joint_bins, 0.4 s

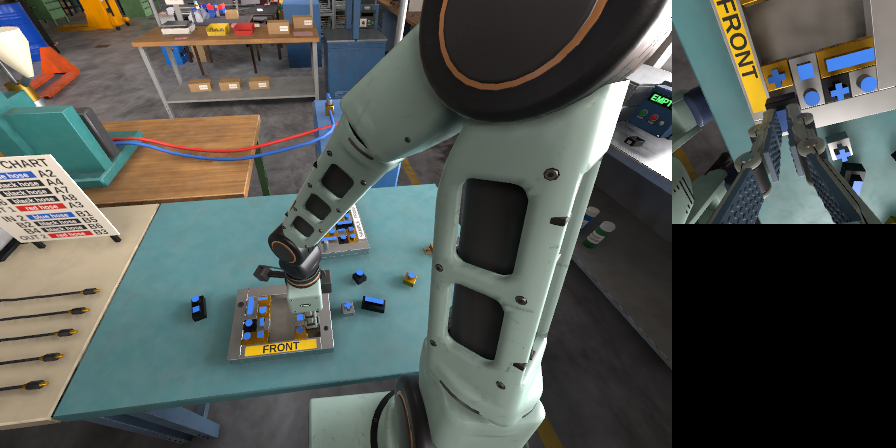R joints 4 16 41 141 -22 30 -37, 276 165 106, -1 -1 -100, 100 3 -1, 8. Torso joints 415. Base. Camera 1 129 702, 69 -6 -72, -8 -100 0

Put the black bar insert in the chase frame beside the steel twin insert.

124 132 124 129 122 124 133 0 128 128 128 128
